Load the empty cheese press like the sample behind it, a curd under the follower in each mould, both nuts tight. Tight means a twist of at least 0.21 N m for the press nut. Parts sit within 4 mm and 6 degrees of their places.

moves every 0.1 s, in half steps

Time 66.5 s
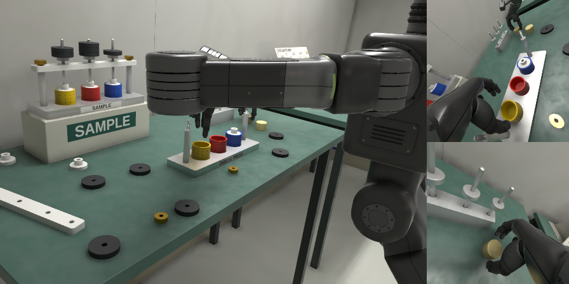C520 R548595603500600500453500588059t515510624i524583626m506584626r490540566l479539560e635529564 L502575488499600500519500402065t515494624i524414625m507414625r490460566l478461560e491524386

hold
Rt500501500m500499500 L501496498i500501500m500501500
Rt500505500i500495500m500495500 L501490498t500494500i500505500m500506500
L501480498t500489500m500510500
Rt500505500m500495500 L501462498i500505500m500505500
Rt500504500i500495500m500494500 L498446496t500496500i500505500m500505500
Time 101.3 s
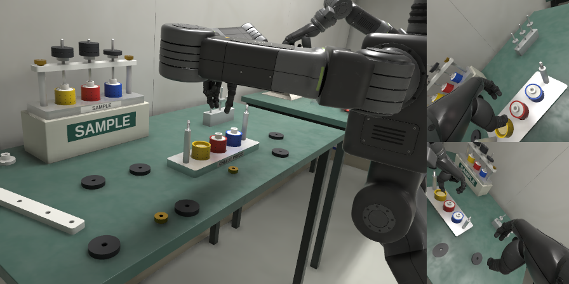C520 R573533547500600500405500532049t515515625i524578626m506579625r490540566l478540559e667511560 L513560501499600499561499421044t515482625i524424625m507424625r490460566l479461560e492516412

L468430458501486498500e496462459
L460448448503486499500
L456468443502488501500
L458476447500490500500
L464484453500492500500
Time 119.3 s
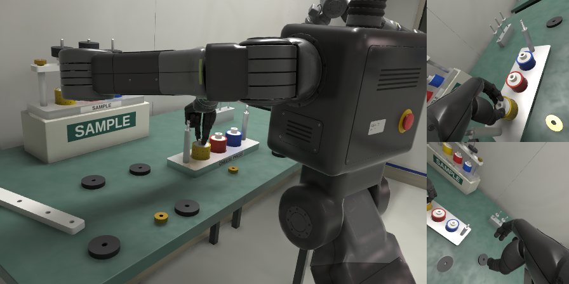C520 R567533539500600501417500556049t515515625i524578626m506579625r490540566l478540559e661511526 L503583486499600501527502404014t515467625i523440625m506438625r490457556l478458551e447530414

hold
hold
Lt500495499i500502500m500503499
Lt500501500i500501500m500501500
Li500499500m500499500
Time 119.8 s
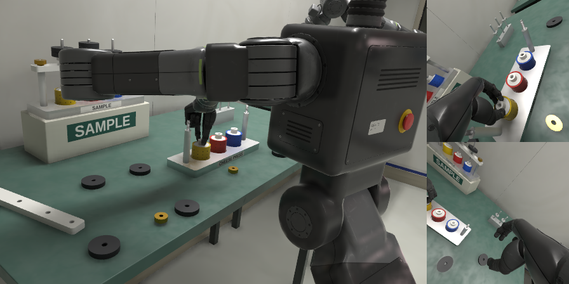C520 R567533539500600501417500556049t515515625i524578626m506579625r490540566l478540559e661511526 L503583486499600501527502404015t514468625i524439625m506437625r490457556l478458551e447530414

Lt500502500i500498500m500498500
L499500497t500502500i500497500m500497500
Lt500502500i500497500m500497500
Lt500503500i500497500m500497500
Lt500503500m500499500r500501502l500501501
Lr500502506l501502505
Lr500501504l500502504
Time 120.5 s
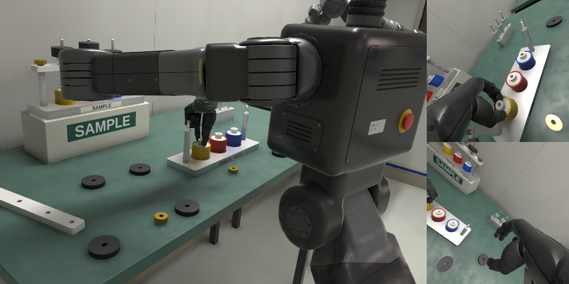C520 R567533539500600501417500556049t515515625i524578626m506579625r490540566l478540559e661511526 L503583486499600501527502404024t514473625i524434625m506433625r490459559l479460554e447530413

Lt501500499r500502504l501502504
Lr500501505l501502503
hold
Ll500500502
Lr500500502
L498494499t500506500i500493500m500494500l500500501
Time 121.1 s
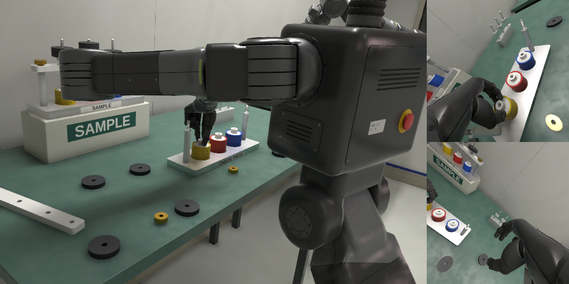C520 R567533539500600501417500556049t515515625i524578626m506579625r490540566l478540559e661511526 L502583486499600501527502404024t515473624i524434625m506433625r490460565l479461558e447530413

L498486499t500512500i500487500m500488500l500500501
L499470497t500514500i500485500m500486500
L501454498
L498436499e498460503
L498422499e497448501
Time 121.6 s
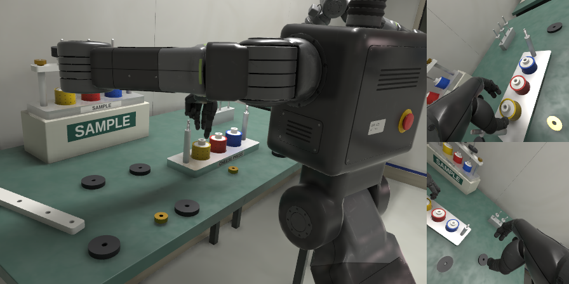C520 R567533539500600501417500556049t515515625i524578626m506579625r490540566l478540559e661511526 L503576486499600501527502404053t515487624i524419625m506419625r490460566l479461559e446525414

L489412491
L476414478500502500500
L457430463500506500500
L439454451500514500500
L428478442498518499500
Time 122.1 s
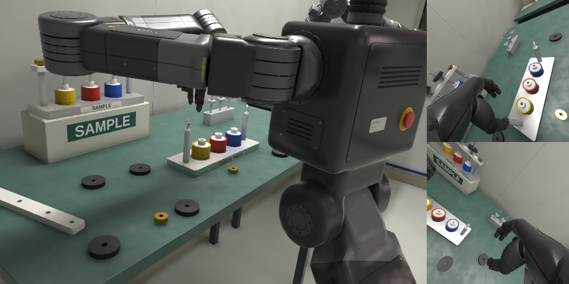C520 R567533539500600500417500556049t515515625i524578626m506579625r490540566l478540559e661510526 L494555480499600502523502403055t515488624i524418625m506418625r490460566l479461559e444515400

L426496438498520499500
L426506438500518500500
L424510441500516500500
L423510443498516499500
L421510442498516499500
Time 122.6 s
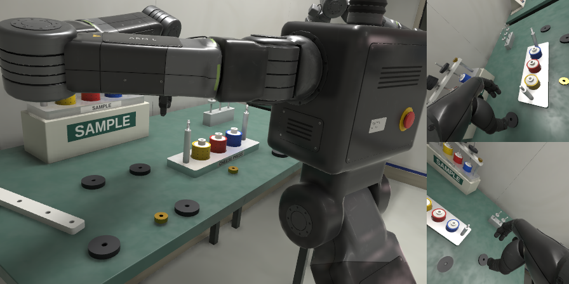C520 R567533538500600501417500556049t515515625i524578626m506579625r490540566l478540559e661510526 L474556464499600501507501400055t515488624i524418625m506418625r490460566l479461559e447517366

L424510441500516500500
L426510441500518500500
L428510442500518500500
L424510441500516500500
L422510440499516502500e528504456
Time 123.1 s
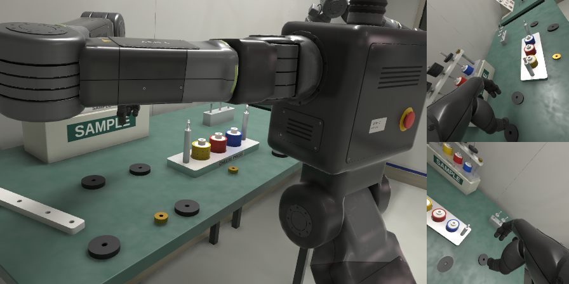C520 R567532538500600501417500556049t515515625i524578626m506579625r490540566l478540559e661510526 L455559448500600501492501400055t515488624i524418625m506418625r490460566l479461559e457517347

L424512441497518501500
L425512439498518499500
L425508439500518500500
L423510438499516502500
L422510440499516502500
